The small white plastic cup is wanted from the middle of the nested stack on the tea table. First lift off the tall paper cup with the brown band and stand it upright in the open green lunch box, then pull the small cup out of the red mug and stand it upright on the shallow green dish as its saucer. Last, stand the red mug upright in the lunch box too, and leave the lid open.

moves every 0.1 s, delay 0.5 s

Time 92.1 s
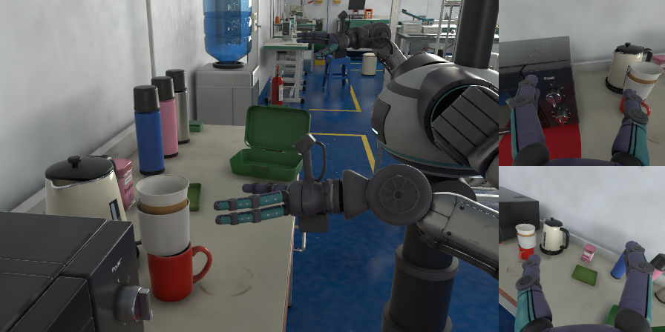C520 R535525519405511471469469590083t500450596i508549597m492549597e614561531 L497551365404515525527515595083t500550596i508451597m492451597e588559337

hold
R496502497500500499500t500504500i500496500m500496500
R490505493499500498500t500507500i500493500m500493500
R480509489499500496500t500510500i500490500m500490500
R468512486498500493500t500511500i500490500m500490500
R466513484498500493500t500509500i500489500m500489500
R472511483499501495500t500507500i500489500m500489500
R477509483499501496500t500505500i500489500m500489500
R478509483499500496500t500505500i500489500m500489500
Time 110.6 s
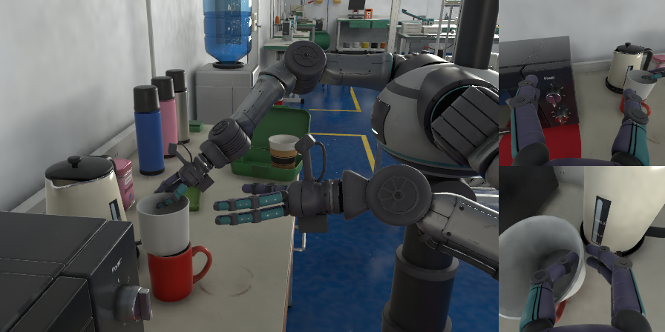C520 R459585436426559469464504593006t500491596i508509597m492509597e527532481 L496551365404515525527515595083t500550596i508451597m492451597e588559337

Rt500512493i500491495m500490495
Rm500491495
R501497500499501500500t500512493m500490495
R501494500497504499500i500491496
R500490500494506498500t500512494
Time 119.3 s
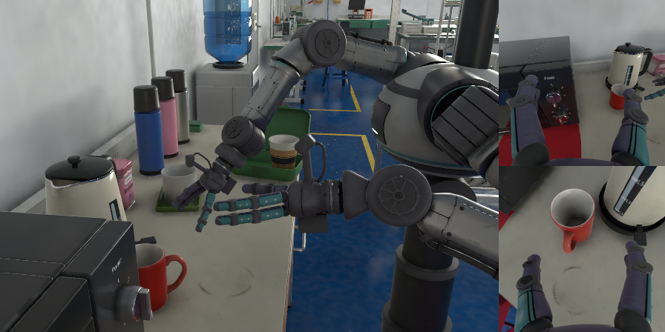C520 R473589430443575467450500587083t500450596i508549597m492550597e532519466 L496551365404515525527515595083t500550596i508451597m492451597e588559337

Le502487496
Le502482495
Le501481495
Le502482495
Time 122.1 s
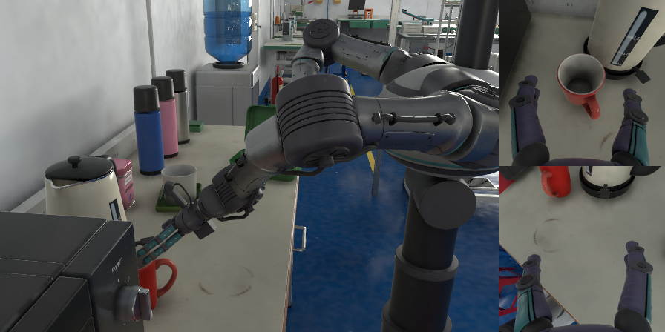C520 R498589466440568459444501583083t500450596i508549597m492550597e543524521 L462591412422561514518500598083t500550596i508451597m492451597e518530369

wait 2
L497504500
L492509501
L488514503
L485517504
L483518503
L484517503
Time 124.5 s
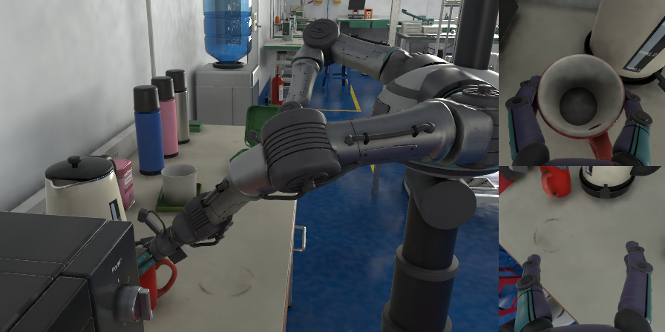C520 R498589466440568459444501583083t500450596i508549597m492550597e543524521 L450604413422561514518500598076t500544596i508457597m492457597e515542379

Lt500472499i500525501m500525501
hold
L500498500m500525500
L501491501500501500500
L504483503
L513480512500503500500
L523480523500505500500
L530485531500509500500
L533491534500513500500
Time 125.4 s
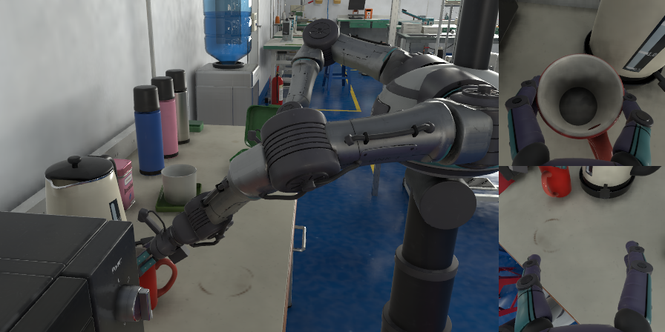C520 R498589466440568459444501583083t500450596i508549597m492550597e543524521 L450604414422561514518500598072t500541597i508458597m492458597e515540379

L535494536500514500500
L535496536500513500500
L533501534500511500500
L529505530500510500500e497509513
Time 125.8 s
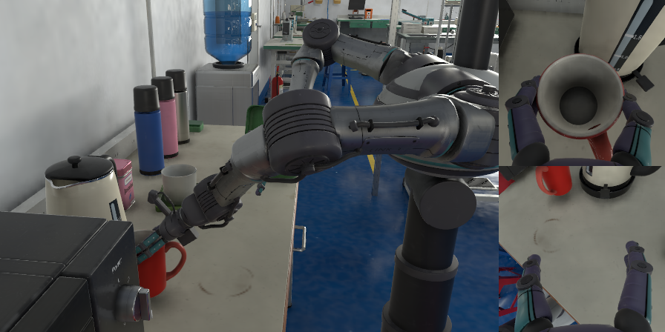C520 R498589466440568459444501583083t500450596i508549597m492550597e543524521 L456597419423561518522500598072t500541596i508458597m492458597e515534378

L521507523500507500500
L513508514500504500500
L507506506
hold
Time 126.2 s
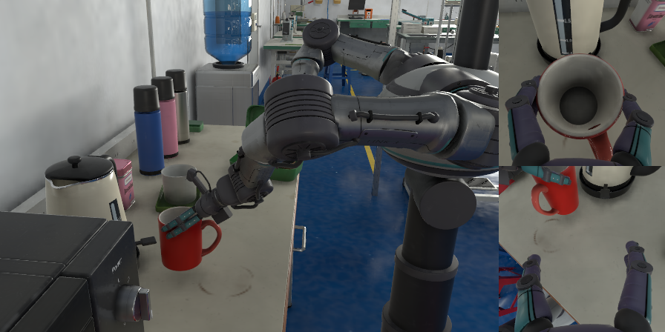C520 R498589466440568459444501583083t500450596i508549597m492550597e543524521 L471594435427561532541500591072t500541596i508458597m492458597e515531381

hold
hold
L501503500500500499500
L501507500
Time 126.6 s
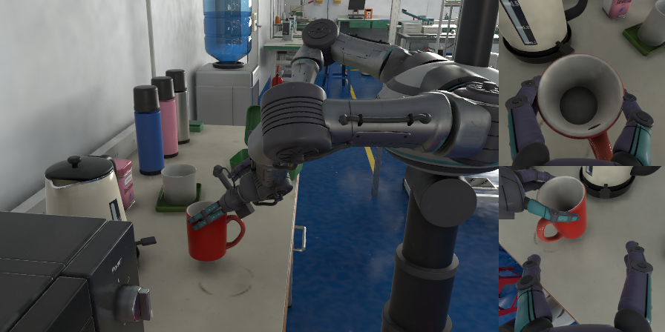C520 R498589466440568459444501583083t500450596i508549597m492550597e543524521 L480597445431561540550500586072t500541596i508458597m492458597e514535386

L502509499499500499500
L502509499
L501508500
L500506500
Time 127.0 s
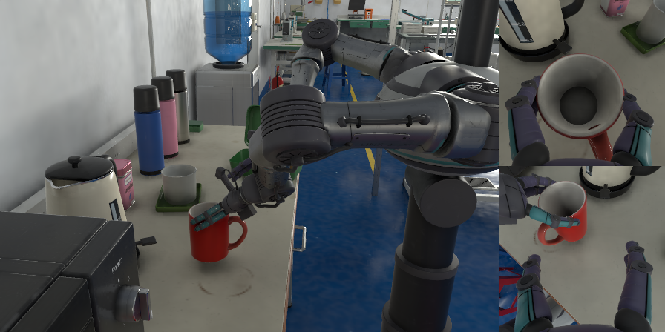C520 R498589466440568459444501583083t500450596i508549597m492550597e543524521 L481598445431561540551500586072t500541596i508458597m492458597e514536386

L501503500
hold
hold
hold
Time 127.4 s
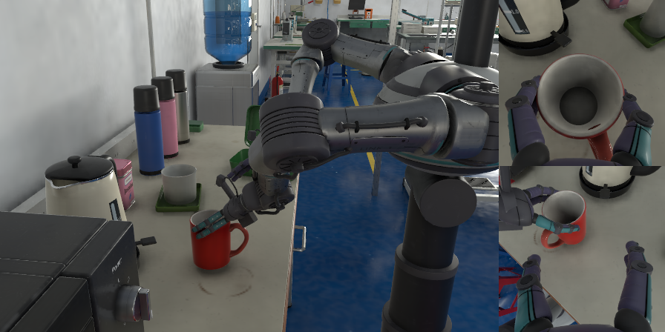C520 R498589466440568459444501583083t500450596i508549597m492550597e543524521 L481603445432562539551500586072t500541596i508458597m492458597e514539387

Lt500486501i500513501m500513501
Lt500501500i500500501m500500501
Li500499500m500499500
hold
Lt500500501i500499500m500499500
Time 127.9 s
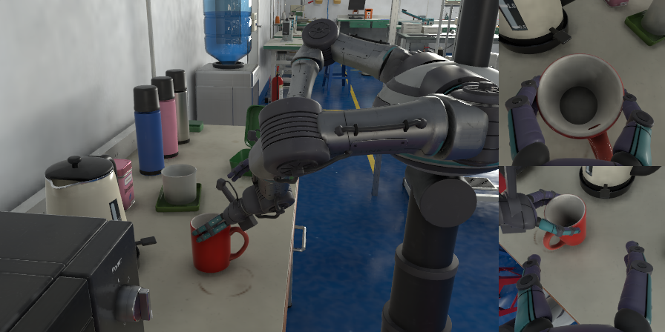C520 R498589466440568459444501583083t500450596i508549597m492550597e543524521 L482604445432562539551500586072t500541596i508458597m492458597e514540387

hold
Lt500504500i500495500m500496500
Lt500507499i500496500m500496500
Lt500507499
L501498499t500504499
L505492497t500500501
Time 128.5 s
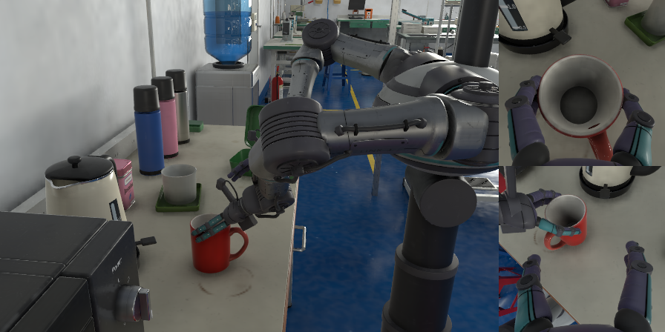C520 R498589466440568459444501583083t500450596i508549597m492550597e543524521 L482604445432562539551500586077t500544596i508455597m492456597e514540387

L511485493
L516477487t500499500
L518472480t500499500
L515470470500502500500
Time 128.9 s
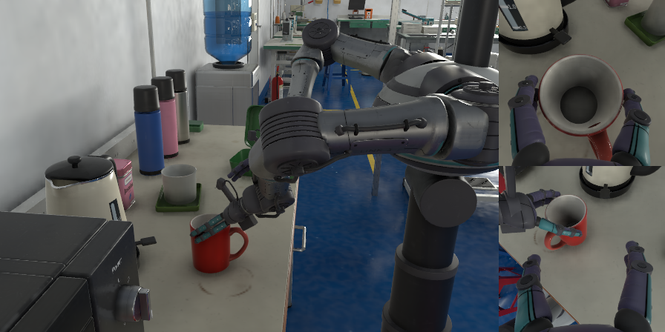C520 R498589466440568459444501583083t500450596i508549597m492550597e543524521 L482603445432562539551500586083t500550596i508451597m492451597e514539387

R500500499 L511470461
R496500492501501499500 L509471458501502501500
R491500484502502498500 L509473461501503501500
R486499474503504496500 L507479470
